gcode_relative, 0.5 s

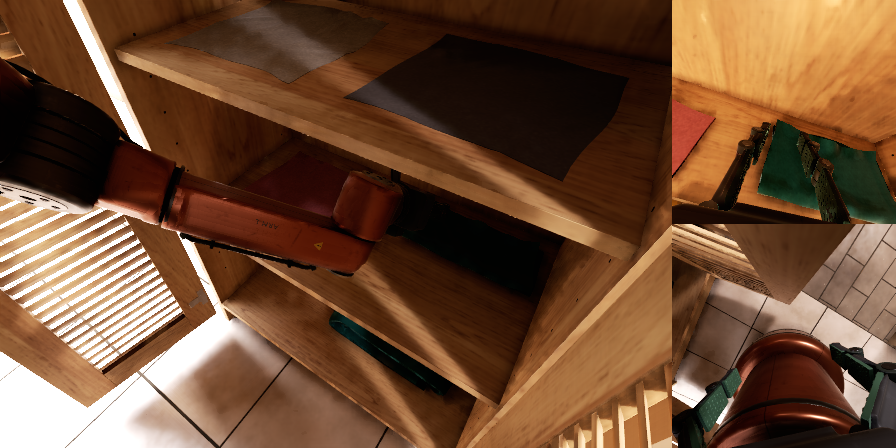R 267 -54 20, 0 0 -100, 0 -100 0, 138. L 598 559 47, 59 53 -61, 71 -70 9, 50. Camera 346 69 550, 10 68 -73, 99 -17 -2

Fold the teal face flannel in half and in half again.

T2 G91 G1 X0.7 Y2.0 Z-20.2 A-0.3 B0.4 C0.0 S49.6
